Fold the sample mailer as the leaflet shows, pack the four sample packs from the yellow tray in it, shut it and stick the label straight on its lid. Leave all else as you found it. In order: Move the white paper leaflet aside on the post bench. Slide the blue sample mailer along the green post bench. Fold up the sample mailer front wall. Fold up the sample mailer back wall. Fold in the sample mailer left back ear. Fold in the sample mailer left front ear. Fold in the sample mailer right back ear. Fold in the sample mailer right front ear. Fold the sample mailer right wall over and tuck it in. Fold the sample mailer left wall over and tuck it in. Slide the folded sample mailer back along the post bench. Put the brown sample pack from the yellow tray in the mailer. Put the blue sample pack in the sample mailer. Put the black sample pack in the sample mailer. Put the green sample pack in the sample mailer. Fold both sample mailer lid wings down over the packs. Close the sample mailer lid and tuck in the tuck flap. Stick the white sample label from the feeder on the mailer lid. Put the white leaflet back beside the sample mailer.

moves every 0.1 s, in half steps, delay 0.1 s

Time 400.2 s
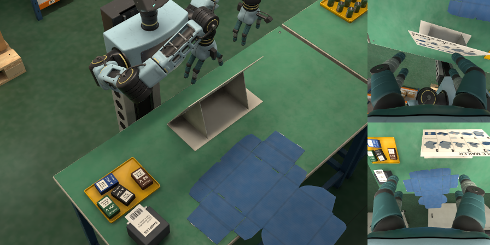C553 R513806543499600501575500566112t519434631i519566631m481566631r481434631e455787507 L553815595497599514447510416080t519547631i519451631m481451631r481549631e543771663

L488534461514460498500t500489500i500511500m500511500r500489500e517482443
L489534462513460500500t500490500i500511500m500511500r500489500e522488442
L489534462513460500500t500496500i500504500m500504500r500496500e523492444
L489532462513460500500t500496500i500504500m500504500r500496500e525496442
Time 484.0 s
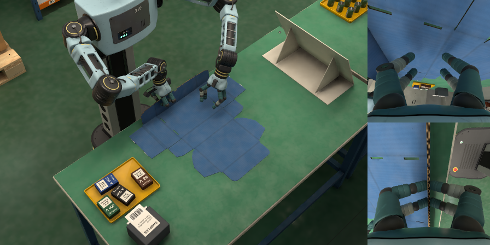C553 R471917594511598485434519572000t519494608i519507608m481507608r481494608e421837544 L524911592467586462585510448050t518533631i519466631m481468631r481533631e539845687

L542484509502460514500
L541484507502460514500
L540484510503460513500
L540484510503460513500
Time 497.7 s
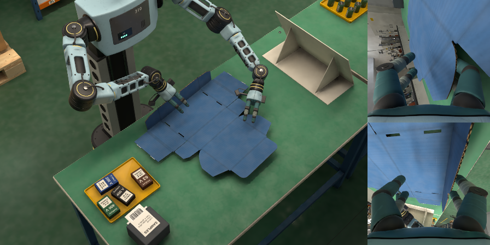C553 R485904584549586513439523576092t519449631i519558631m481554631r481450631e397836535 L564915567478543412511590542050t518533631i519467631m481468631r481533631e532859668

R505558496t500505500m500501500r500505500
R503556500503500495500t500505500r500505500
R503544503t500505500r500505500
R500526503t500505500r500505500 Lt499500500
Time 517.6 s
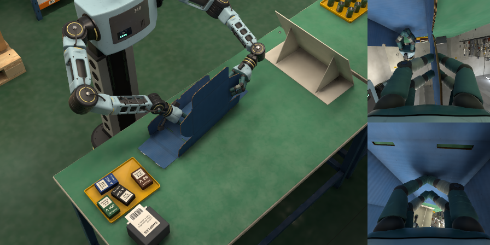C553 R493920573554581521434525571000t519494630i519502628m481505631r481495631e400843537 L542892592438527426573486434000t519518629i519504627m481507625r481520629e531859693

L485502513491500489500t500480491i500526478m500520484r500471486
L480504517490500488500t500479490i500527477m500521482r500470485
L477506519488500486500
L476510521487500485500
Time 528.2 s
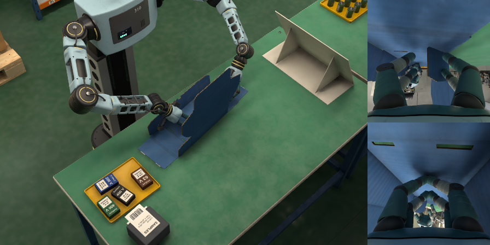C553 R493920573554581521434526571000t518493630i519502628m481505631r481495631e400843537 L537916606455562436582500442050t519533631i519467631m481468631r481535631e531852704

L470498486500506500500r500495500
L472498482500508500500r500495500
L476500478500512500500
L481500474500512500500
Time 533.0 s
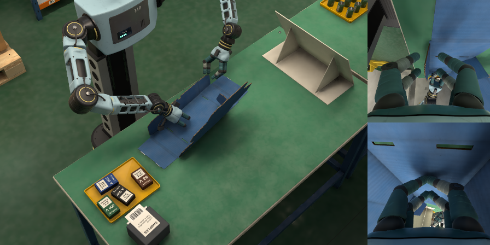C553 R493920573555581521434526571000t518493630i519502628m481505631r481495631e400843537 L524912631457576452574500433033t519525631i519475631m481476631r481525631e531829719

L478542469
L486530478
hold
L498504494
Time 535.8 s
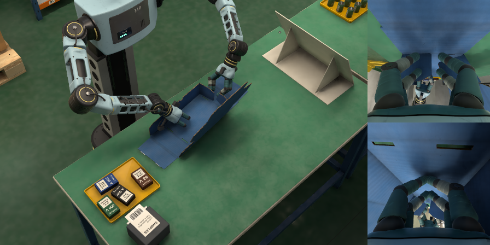C553 R493920573555581521434526571000t518493630i519502628m481505631r481495631e400843537 L530915610457576452574500433034t519525631i519475631m481478631r481524631e532850706

hold
Lm500499500
hold
L496500498500502500500t500495500i500505500m500503501r500495500
L490502501500506500500
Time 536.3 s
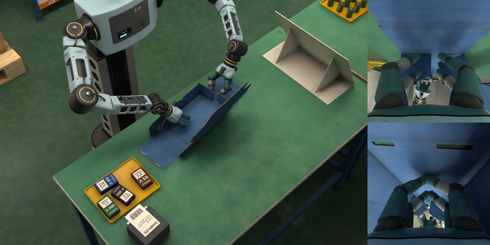C553 R493920573555581521434526571000t518493630i519502628m481505631r481495631e400843537 L530915610457576452574500433033t519525631i519475631m481477630r481524631e532850706

L483502501500510500500t500495500i500505500r500495500
L480502504500510500500t500495500i500505500m500504501r500495500
L479500503500510500500t500495500i500505500m500504500r500495500
L479500500502510499500t500495500i500505500m500504500r500495500
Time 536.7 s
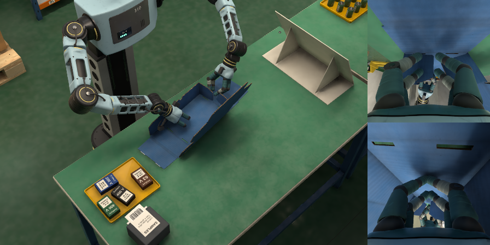C553 R493920573555581521434526571000t518493630i519502628m481505631r481495631e400843537 L527915611455576454571500429021t519518631i519481631m481482631r481518631e532850706

L479500494t500495500i500505500m500504500r500495500
L482500489t500495500i500505500m500504500r500495500
L483502486501502502500t500495500i500505500m500504501r500499499
L483500483t500496500i500505500m500504501
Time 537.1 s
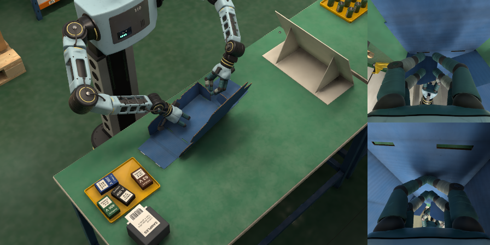C553 R493920573555581521434526571000t518493630i519502628m481505631r481495631e400843537 L524915610453577456568500427009t519512631i519487631m481487631r481514631e532851705

L480502483t500497499i500504499m500503499r500495499
L480502483t500492496i500512494m500512494r500484494
L483502486t500487494i500519490m500519490r500476490
Lt500488494
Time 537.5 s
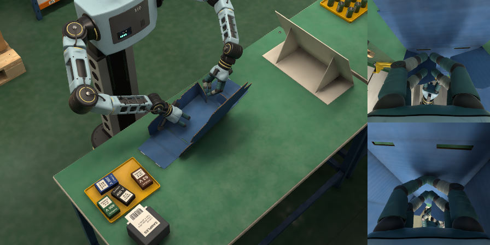C553 R493920573555581521434526571000t518493630i519502628m481505631r481495631e400843537 L521915608452577457568500426000t519507629i519494629m481494629r481507629e532852703

Lt500491496i500514493m500513494r500486493
Lt500492496i500512494m500511494r500487494
Lt500502501i500499501m500498501r500502501
Lt500498500i500504499m500504499r500496499
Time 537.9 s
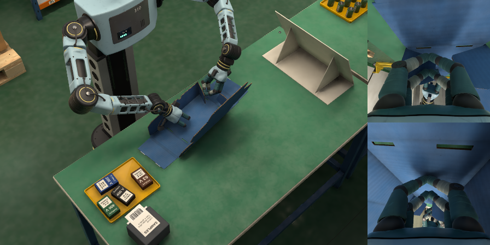C553 R493920573555581521434526571000t518493630i519502628m481505631r481495631e400843537 L520915607453577457568500426000t519506629i519494629m481494628r481506629e532852703

Lt500494497i500510495m500509496r500490495
Lt500493497i500510495r500489495
Lt500503501i500497502m500497502r500503502
hold
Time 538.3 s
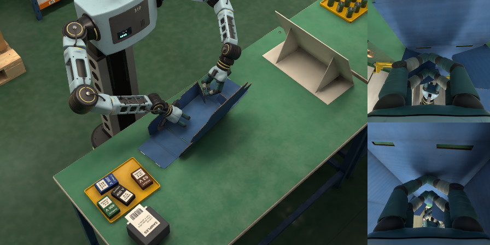C553 R493920573555581521434526571000t518493630i519502628m481505631r481495631e400843537 L520915607452577457568500426000t519506630i519494629m481494629r481506629e532852703

L500500500
L510498512
L524494525m500497501
L533490532
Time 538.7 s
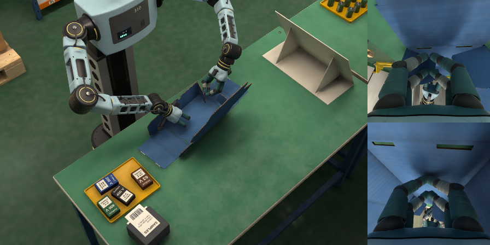C553 R493920573555581521434526571000t518493630i519502628m481505631r481495631e400843537 L522915609453577457568500426001t519509631i519491631m481492630r481509631e532851704

L534486534m500497501
L530478532
L526472530m500500501
L523466530m500501500
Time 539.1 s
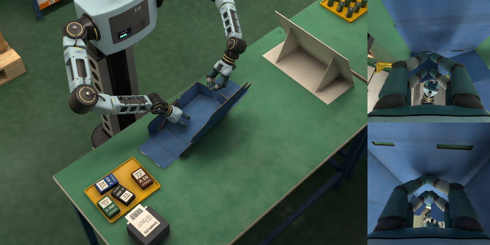C553 R493920573555581521434526571000t518493630i519502628m481505631r481495631e400843537 L527912615453577456568500427002t519509631i519491631m481490631r481509631e532846709

L521466527
L513476518
L506488508
hold
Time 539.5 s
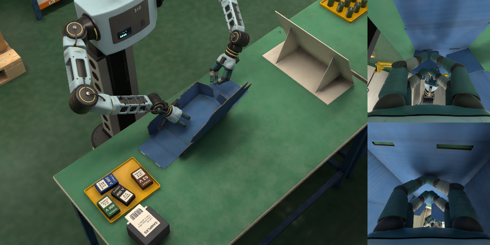C553 R493920573555581521434526571000t518493630i519502628m481505631r481495631e400843537 L530907619453577456568500427002t519509631i519491631m481491631r481509631e532841712

hold
hold
L485484497503496492500t500506500i500493500m500494500r500506500
L471468496506494482500t500516500i500483500m500484500r500516500
L456454495508492475500
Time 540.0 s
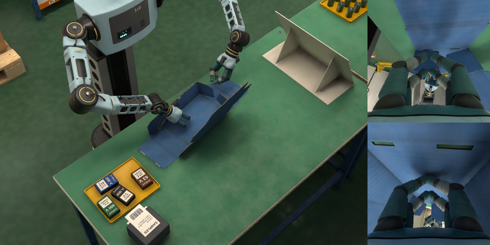C553 R493920573555581521434526571000t518493630i519502628m481505631r481495631e400843537 L529906619455578457569499427007t519512631i519489631m481488631r481511631e532838713

L452454493508492472500
L448462492508492475500
L446474486506494479500
L442486481506494482500r500501500
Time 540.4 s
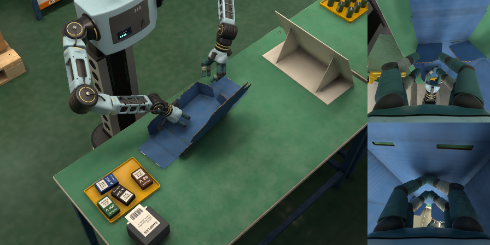C553 R493920573555581521434526571000t518493630i519502628m481505631r481495631e400843537 L521899619470586459571492430034t519525631i519475631m481475631r481524631e533834715

L439494478505496485500
L437498475505496485500
L438498474504496486500
L438500474504496486500
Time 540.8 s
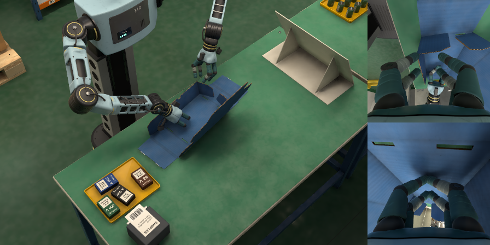C553 R493920573555581521434526571000t518493630i519502628m481505631r481495631e400843537 L511898615479590461572487432034t519525631i519475631m481475631r481525631e533841710

L442500476504494486500
L445506476504496486500
L453516472504496489500
L464530470
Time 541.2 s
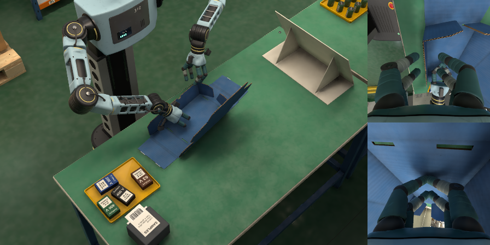C553 R493920573555581521434526571000t518493630i519502628m481505631r481495631e400843537 L502898611488592462573482434034t519525631i519474631m481475631r481525631e533851702

L474540470
L484544472
L491544474
L495542478
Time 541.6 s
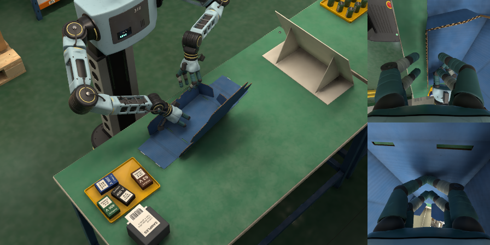C553 R493920573555581521434526571000t518493630i519502628m481505631r481495631e400843537 L498905607490592463573482434034t519525631i519474631m481475631r481525631e530859696

L496540480
L496538483
L494536484
L495526488
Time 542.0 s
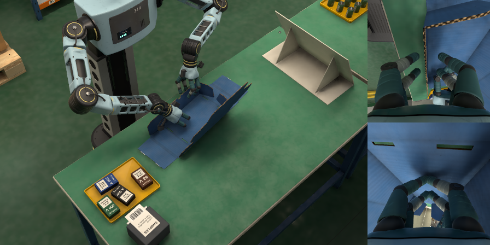C553 R493920573555581521434526571000t518493630i519502628m481505631r481495631e400843537 L497911603490592463573482434034t519525631i519474631m481475631r481525631e529862694

L498514494
hold
hold
hold
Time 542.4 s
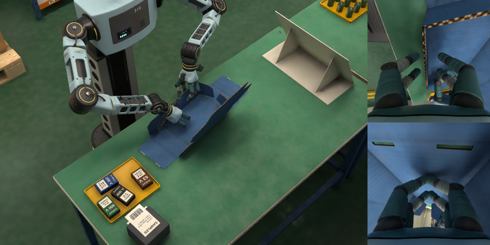C553 R493920573555581521434526571000t518493630i519502628m481505631r481495631e400843537 L496914603490592463573482434034t519525631i519474631m481475631r481525631e528863693

L500500500497500497500t500496500i500505500m500505500r500495500
L498500501495500494500
Lt500496500i500505500m500505500r500494500
Lt500496500i500505500m500505500r500494500
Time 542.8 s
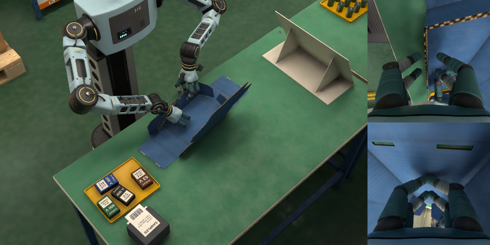C553 R493920573555581521434526571000t518493630i519502628m481505631r481495631e400843537 L496914603492592461572478435027t519521631i519479631m481479631r481521631e528863694

Lt500496500i500505500m500505500r500495500
Lt500496500i500505500m500505500r500494500
Lt500496500i500505500m500505500r500494500
Lt500496500i500505500m500505500r500494500
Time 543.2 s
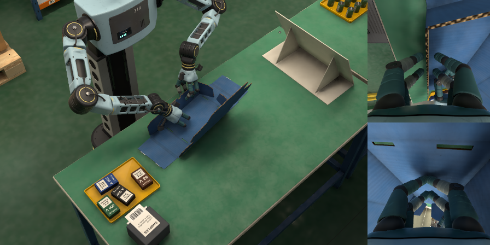C553 R493920573555581521434526571000t518493630i519502628m481505631r481495631e400843537 L496914603492592461572478435017t519517631i519484631m481484631r481514631e528863694

Lt500496501i500505500m500505500r500494500
Lt500496501i500505500m500505500r500494500
Lt500495500i500505500m500505500r500494500
Lt500494500i500505500m500505500r500495500
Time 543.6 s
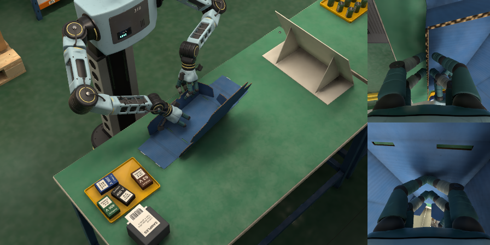C553 R493920573555581521434526571000t518493630i519502628m481505631r481495631e400843537 L496914603492592461572478435007t519512632i519489631m481489631r481508631e528863694

Lt500494500i500503500m500506500
L500502497t500495500i500500499m500500499r500499500
L502504496503500503500t500497498i500506497m500506497r500493497
L502506496504500505500t500489493i500521489m500521489r500478488
